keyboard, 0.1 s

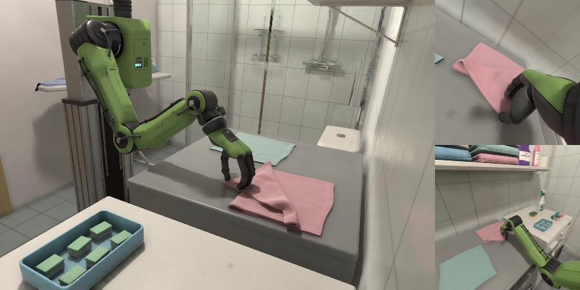R 69 351 687, 5 100 -4, 79 -6 -62, 40, tips 15 20 124, 21 75 125, 4 75 125, -12 75 122. Camera 1220, 2 35 94, 100 -5 0

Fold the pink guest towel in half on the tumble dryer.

> f1
